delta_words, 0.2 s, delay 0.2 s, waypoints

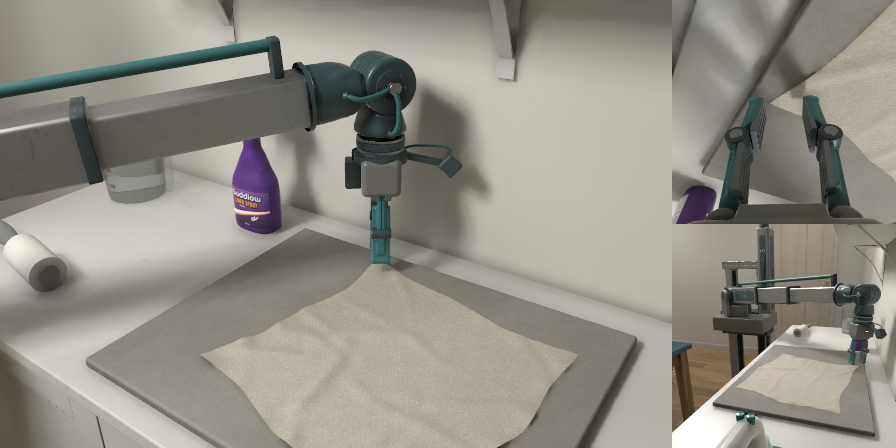R 50 431 793, 0 100 -4, -1 -4 -100, 34. Camera 473, -1 45 89, 100 3 0

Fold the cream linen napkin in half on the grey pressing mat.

R left 1 down 22 away 1 tipaway 0
